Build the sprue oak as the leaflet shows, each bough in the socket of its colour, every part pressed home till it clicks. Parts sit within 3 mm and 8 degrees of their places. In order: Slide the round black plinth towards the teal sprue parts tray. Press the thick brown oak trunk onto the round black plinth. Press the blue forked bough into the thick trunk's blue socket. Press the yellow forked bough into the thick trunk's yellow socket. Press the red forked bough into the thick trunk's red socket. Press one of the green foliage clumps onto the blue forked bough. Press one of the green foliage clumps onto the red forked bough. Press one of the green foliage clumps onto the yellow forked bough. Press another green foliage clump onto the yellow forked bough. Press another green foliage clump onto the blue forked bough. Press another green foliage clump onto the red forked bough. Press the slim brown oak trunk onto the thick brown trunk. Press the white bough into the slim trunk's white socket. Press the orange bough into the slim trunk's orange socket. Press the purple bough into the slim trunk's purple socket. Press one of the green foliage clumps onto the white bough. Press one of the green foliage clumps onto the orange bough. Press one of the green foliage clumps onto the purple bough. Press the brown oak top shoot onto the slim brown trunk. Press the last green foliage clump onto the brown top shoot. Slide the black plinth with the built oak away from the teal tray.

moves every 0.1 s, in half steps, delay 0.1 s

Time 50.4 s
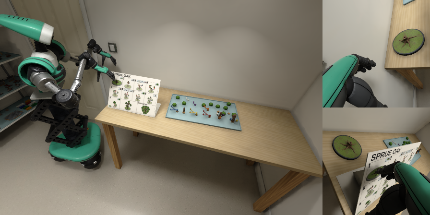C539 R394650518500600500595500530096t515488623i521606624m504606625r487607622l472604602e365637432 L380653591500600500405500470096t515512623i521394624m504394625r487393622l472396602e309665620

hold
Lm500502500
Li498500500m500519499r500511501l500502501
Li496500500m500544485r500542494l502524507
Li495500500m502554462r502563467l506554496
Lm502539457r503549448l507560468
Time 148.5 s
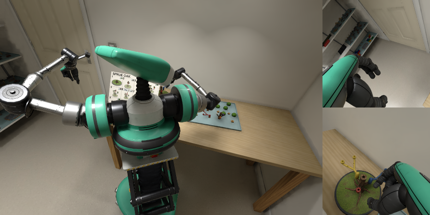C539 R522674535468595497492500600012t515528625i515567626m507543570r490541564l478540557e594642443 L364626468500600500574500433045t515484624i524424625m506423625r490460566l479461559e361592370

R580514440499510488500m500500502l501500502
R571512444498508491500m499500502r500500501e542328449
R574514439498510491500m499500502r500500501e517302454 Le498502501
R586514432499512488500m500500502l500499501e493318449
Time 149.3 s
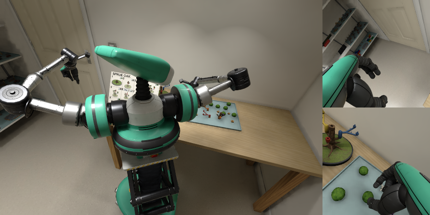C539 R559680508483598502510500600012t515528625i515567626m507543574r490541566l478539560e600586418 L364626468500600500575500433045t515484624i524424625m506423625r490460566l479461559e361592370

R606520421497514487500
R606522421496514488500
R606520421496514488500
R606520421496514488500
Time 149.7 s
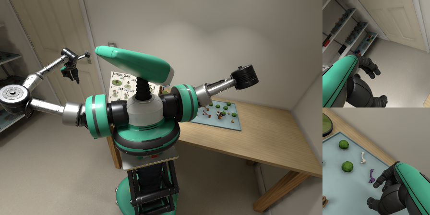C539 R581684491491600502520500598012t515528625i515567626m507543574r490541566l479539560e598579404 L364625468500600500575500433045t515484624i524424625m506423625r490460566l479461559e361592370

R594520428497512490500
R581522441498510491500
R559526458497508492500
R537530476
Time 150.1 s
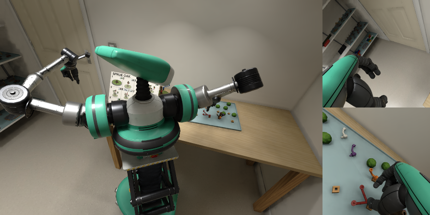C539 R600689478498600501528500596012t515528625i515567626m507543574r490541566l479539560e597580395 L364625468500600500575500433045t515484624i524424625m506423625r490460566l479461559e361592370

R517522489498502497500
R506510498
hold
hold
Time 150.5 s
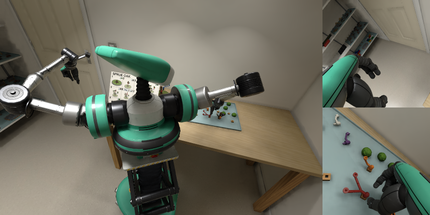C539 R604692476499600500529500596012t515528625i515567626m507543574r490541566l479539560e598583394 L364625468500600500575500433045t515484624i524424625m506423625r490460566l479461559e361592370

R497512500502500499500i500499500
R497526500t500497500i500501500
R498532501
R500528500t500498500
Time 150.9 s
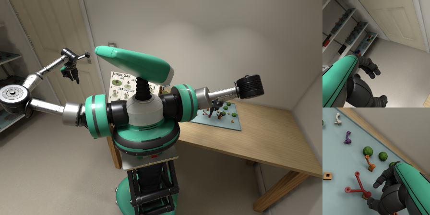C539 R603696476500600500529500596014t515526625i515567626m507543574r490541566l479539560e601588393 L364625468500600500575500433045t515484624i524424625m506423625r490460566l479461559e361592370

R500522500
R498516501
hold
hold
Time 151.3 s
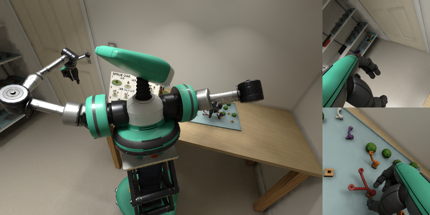C539 R603700476500600500529500596015t515525625i515568626m507543574r490541566l479539560e602591393 L364625468500600500575500433045t515484624i524424625m506423625r490460566l479461559e361592370

hold
R502500499t500506500i500493500
hold
Rt500506500i501492499
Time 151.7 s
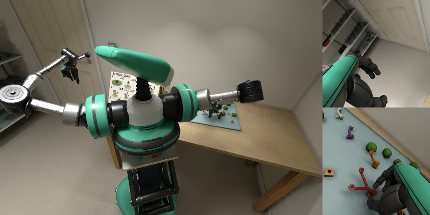C539 R603700476500600500529500596010t515528625i515564626m507543574r490541566l479539560e602591393 L364625468500600500575500433045t515484624i524424625m506423625r490460566l479461559e361592370

Rt500505500i501492500
Rt500505500i501493500
Rt500505500i500499499
Rt500503499i501493498
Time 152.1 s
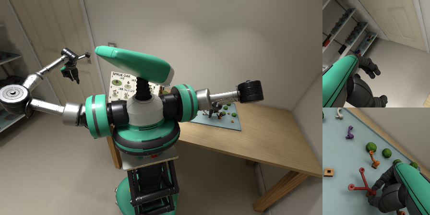C539 R603700476500600500529500596002t515533625i516558627m507543574r490541566l479539560e602591393 L364625468500600500575500433045t515484624i524424625m506423625r490460566l479461559e361592370

Rt501507497i502489496m500500498r500500499l500500499
Rt501511496i503484495m500500497r500500497l500500497
Rm500500497l501500497
Rm500500497r500500497l501501497
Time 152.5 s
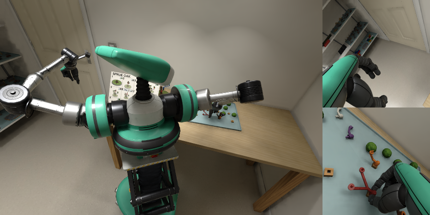C539 R603700476500600500529500596001t515534624i517557626m507543572r490540563l479539557e602592393 L364625468500600500575500433045t515484624i524424625m506423625r490460566l479461559e361592370

Rt501511496m500500497r500500497l501501497
Rm500500497
Rm500500497r500501497l500500498
R500496497
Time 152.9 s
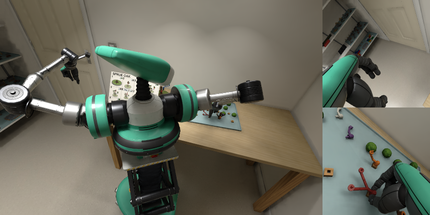C539 R603700476500600500529500596001t515534624i517557626m507543568r490540560l479540554e602592393 L364625468500600500575500433045t515484624i524424625m506423625r490460566l479461559e361592370

R499480498m500500497r500501497l500500498
R497460502500496500500
R489446521500476500500
R478444546500454500500t502512497m500501498r500501498l500501499
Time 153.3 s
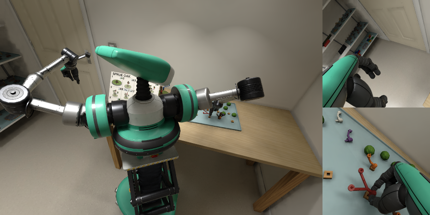C539 R603695476500600500527500596001t515534624i517556626m507543565r490542557l479540552e601588393 L364625468499600500575500433045t515484624i524424625m506423625r490460566l479461559e361592370

R468452566500438500500
R460462575500430503500
R458468576500428503500e468468607
R459470573500428503500e475490594
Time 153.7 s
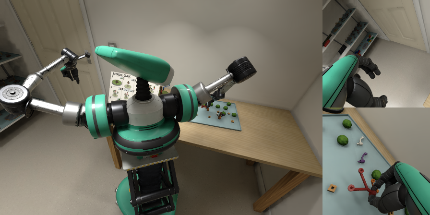C539 R596686490499600500482500598001t515534624i517556626m507544563r490542556l478541551e593574411 L364626468499600500575500433045t515484624i524424625m506423625r490460566l479461559e361592370

R460470572500428503500e482506580
R461470569498428501500e486516575
R460468572498428501500
R460468575498428501500
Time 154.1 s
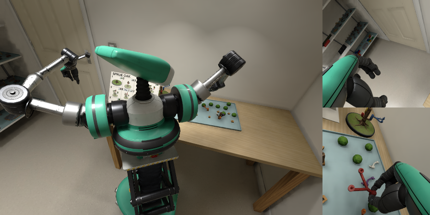C539 R586679506499600498431501573001t515534624i517556626m507544563r490542556l478541551e588574433 L364625468499600500575500433045t515484624i524424625m506423625r490460566l479461559e361592370

R458470576498428501500
R458468576498430501500
R460470575498436501500
R464472567498444501500
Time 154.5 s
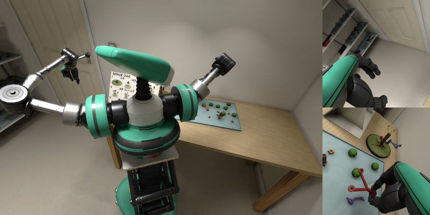C539 R579673520500600496407502536001t515534624i517556626m507544563r490542556l478541551e586582445 L364625468499600500575500433045t515484624i524424625m506423625r490460566l479461559e361592370

R475484540501466502500
R490494516501488502500
R498498501
Rt503509498i501491497m500501499r500501500l500501500
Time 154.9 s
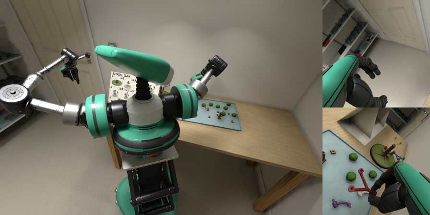C539 R575671527500600496401501516001t515534624i517556626m507544563r490542556l478541551e581589456 L364626468500600500575500433045t515484624i524424625m506423625r490460566l479461559e361592370

Rt503506499i500493498m500500501r500500501 B500500501
Rt502506498m500500502r500500502l501500501 B501505510
R500500500m500499503r500499502l501499502 B502512526
Rt500507498i501493498 B503521544
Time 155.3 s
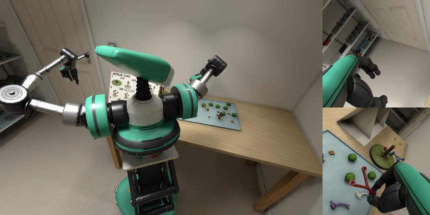C539 R571671529500600496401500515002t517533625i516557626m507545565r490542557l478541552e580589457 L362625466499600500576501435045t515484624i524424625m506423625r490460566l479461559e360592369

B503528557
Rr500500501 B503532565
Ri501492497 B503532566
Rt499507498 B503529561
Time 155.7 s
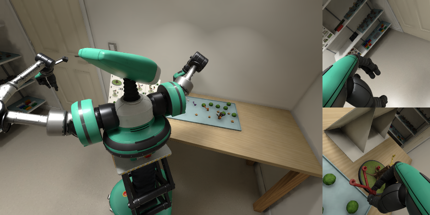C539 R528671539501600496400501496002t517533624i516557626m507544566r490542559l479541553e549589470 L334626438500600500587500450045t515484624i524424625m506423625r490460566l479461559e351592341

Rr500500499 B503523549
Rt499508498 B502515533
Rt500508498i501491498m500500499 B501507515
Rl500500499
